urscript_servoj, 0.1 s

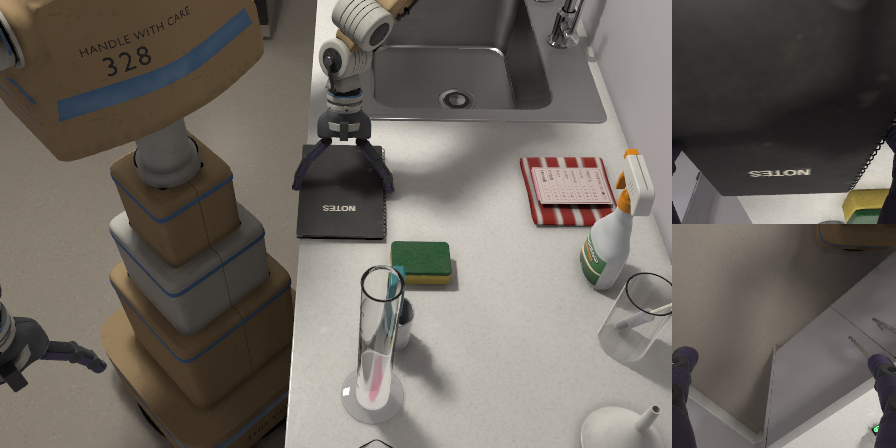R joints 130 1 135 77 54 48 103, 455 -427 1107, 0 0 -100, 0 100 0, 126, tips 0 -74 146, 0 74 147. L joints 90 38 -109 130 -57 -27 39, 334 163 928, 26 -27 -93, 71 70 0, 126, tips 0 83 141, 0 -83 141. Torso joints 567. Camera 913 -405 1805, -46 44 -77, 69 72 0
servoj([2.2619, 0.0172, 2.3535, 1.3361, 0.9429, 0.8346, 1.7943]) # right
rq_move(0) # right
set_thumb([0.000, -0.074, 0.146]) # right
set_index([0.000, 0.074, 0.147]) # right
servoj([1.5758, 0.6610, -1.9107, 2.2677, -1.0033, -0.4789, 0.6817]) # left
rq_move(0) # left
set_thumb([0.000, 0.083, 0.141]) # left
set_index([0.000, -0.083, 0.141]) # left
set_torso([0.567])

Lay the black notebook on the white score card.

servoj([2.2617, 0.0168, 2.3532, 1.3368, 0.9429, 0.8337, 1.7938]) # right
servoj([1.6299, 0.6701, -1.8864, 2.2950, -1.0404, -0.4256, 0.7244]) # left
set_thumb([0.000, 0.057, 0.149]) # left
set_index([0.000, -0.045, 0.151]) # left
